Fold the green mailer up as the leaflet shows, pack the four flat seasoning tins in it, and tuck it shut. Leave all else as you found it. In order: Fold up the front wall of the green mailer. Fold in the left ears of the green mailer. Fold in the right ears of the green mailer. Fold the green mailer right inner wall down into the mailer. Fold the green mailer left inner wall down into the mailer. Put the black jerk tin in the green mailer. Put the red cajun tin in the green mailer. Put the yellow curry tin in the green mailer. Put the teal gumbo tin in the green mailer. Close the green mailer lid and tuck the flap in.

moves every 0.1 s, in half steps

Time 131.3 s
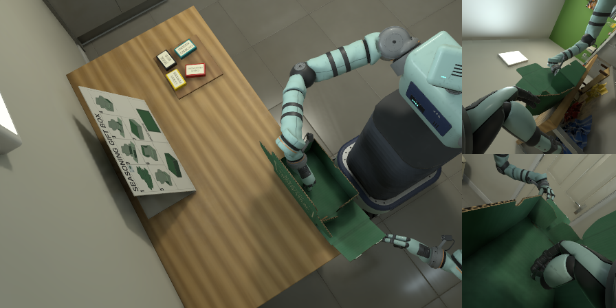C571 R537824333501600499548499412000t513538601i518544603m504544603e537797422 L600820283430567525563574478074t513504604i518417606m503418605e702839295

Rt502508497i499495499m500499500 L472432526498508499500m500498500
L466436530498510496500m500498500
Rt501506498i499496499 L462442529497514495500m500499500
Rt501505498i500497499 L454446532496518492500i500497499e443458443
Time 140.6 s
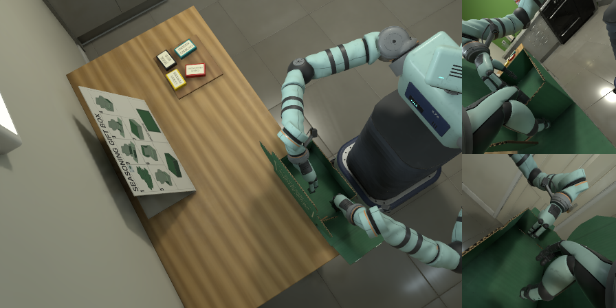C571 R537810332502600497539496408056t513506605i518574605m504574605e536791422 L562821310498600497564499423000t513470605i518460605m504458605e641799269

R512418471492526497500 Lt503487496i500506498m500504498
R527436453492524497500i500501500 Lt503488496m500503498
R538460439493518499500t500499500 Li499505498
R544486431493508499500 Lt503488496i500504498
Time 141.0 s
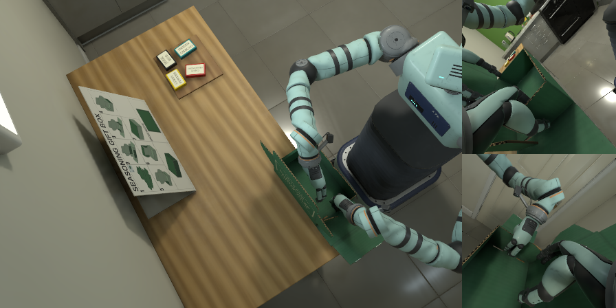C571 R543798320503600491524491403061t513502605i518576605m504576605e537782416 L562821310498600497564499423000t513470605i517460605m504458605e641800269

R541506438494496498500
R523520457496482499500 Lt503490497m500503499
R509522476497476500500
R503514492
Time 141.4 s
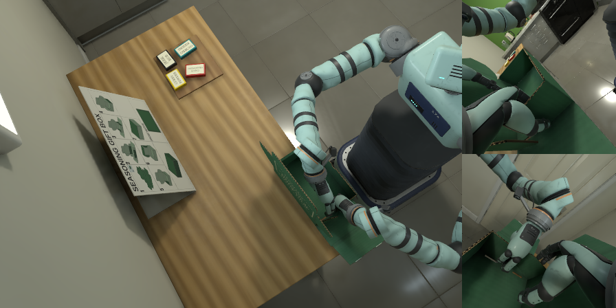C571 R547802311505599490535489407061t513502605i518576605m504576605e541785406 L562821310498600497564499423000t513470604i518459605m504457605e641800269

hold
hold
R500498503500498500500
hold
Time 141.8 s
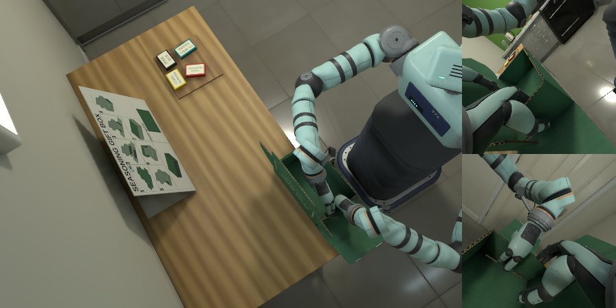C571 R547803312505599490536489407061t513502605i518576605m504576605e541785405 L562821310497600497564499423000t513470604i518459605m504457605e642800269

hold
R502506501
R501514498
R502516501
